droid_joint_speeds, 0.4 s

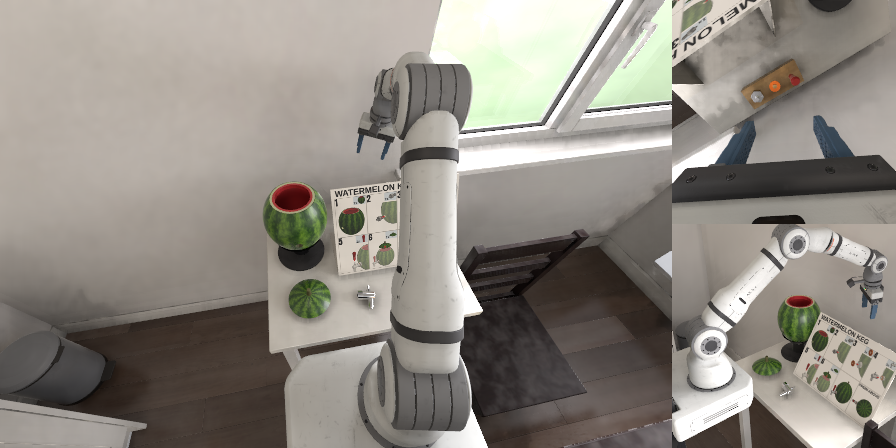R joints 11 43 73 8 58 9, 727 -108 301, 14 9 -99, 41 90 14, 70. Torso joints 609. Base. Head -10 50. Camera 0 137 837, 63 -11 -77, -17 -98 0

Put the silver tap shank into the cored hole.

[0.05, 0.29, -0.25, -0.18, 0.13, -0.57, 0.42, 0.000, 0.000, 0.000, 0.000, 0.00, 0.00]
